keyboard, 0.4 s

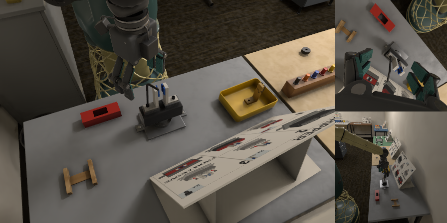R -63 406 386, 1 100 0, 63 -1 77, 96. Camera 601, 0 81 58, 100 0 0

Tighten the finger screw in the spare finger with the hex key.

> d3 s2 q2 x1
